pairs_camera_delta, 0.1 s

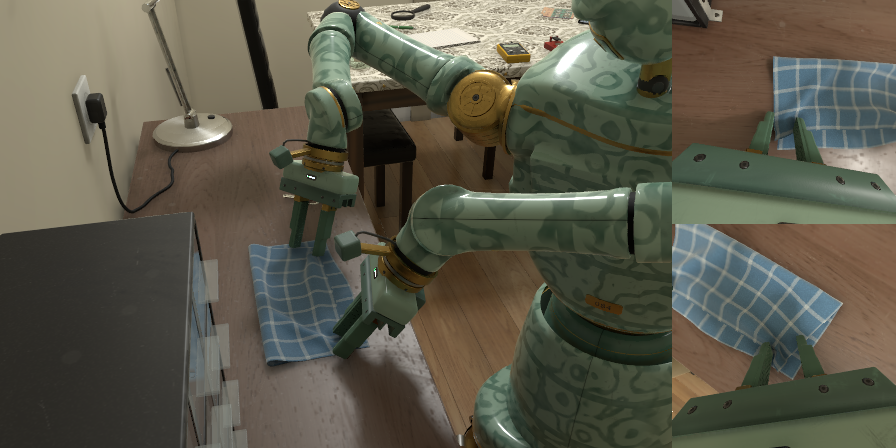R -44 31 1002, -19 96 21, -82 -28 50, 35. L 10 145 824, -54 71 45, 0 -54 84, 28. Camera 1388, -4 -84 -54

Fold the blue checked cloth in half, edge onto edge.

R: position x=-4 y=+0 z=+3 rotation rx=+0.0 ry=+0.0 rz=+0.1 | L: position x=+0 y=+4 z=-3 rotation rx=+0.0 ry=+0.1 rz=-0.2 grip=-1
